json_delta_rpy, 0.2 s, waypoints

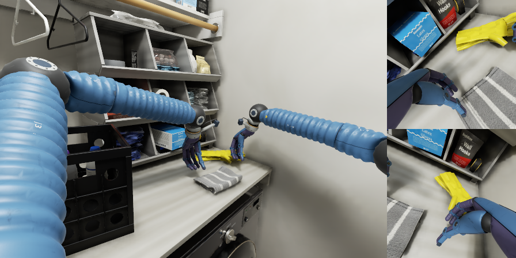R 930 -50 72, -34 6 -94, 87 41 -29, 40, tips 15 14 144, 23 69 142, 6 69 142, -10 70 137. L 813 145 69, -20 -35 -91, -77 -52 37, 40, tips 15 -14 144, 23 -69 142, 6 -69 142, -11 -70 138. Camera 26 175 432, 97 1 -24, 2 -100 5

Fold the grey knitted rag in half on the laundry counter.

{"right": {"position": {"x": -15.2, "y": 45.4, "z": -1.7}, "rotation": {"roll": 1.4, "pitch": 3.0, "yaw": 3.1}, "thumb": {"thumb_x": 0.1, "thumb_y": 0.0, "thumb_z": 0.0}, "index": {"index_x": 0.0, "index_y": -0.8, "index_z": -0.5}, "middle": {"middle_x": 0.0, "middle_y": 0.0, "middle_z": -0.4}, "ring": {"ring_x": 0.0, "ring_y": 0.5, "ring_z": 0.0}}, "left": {"position": {"x": 0.4, "y": 0.0, "z": -4.4}, "thumb": {"thumb_x": 0.0, "thumb_y": 0.3, "thumb_z": -0.3}, "index": {"index_x": -0.4, "index_y": 0.0, "index_z": 0.1}, "middle": {"middle_x": 0.0, "middle_y": -0.1, "middle_z": -0.4}, "ring": {"ring_x": 0.0, "ring_y": -0.8, "ring_z": 0.0}}}
